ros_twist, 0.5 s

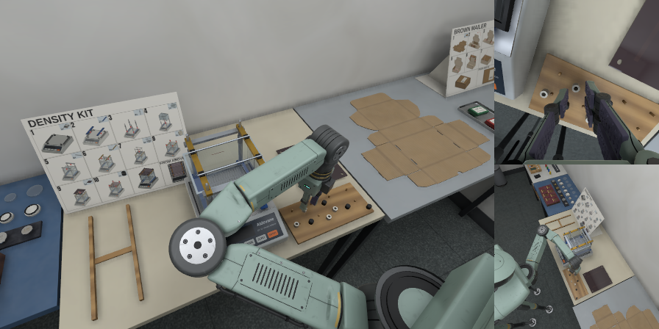R 535 -159 881, 0 0 -100, 16 -99 0, 26. Base. Camera 325 251 1542, 50 -41 -76, -62 -79 1

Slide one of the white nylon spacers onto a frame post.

twist: {linear: {x: -0.001, y: 0.002, z: -0.056}, angular: {x: -0.02, y: 0.00, z: 0.00}}
gripper: {position: 0.026}
cmd_vel: {linear: {x: 0.000, y: 0.000}, angular: {z: 0.000}}
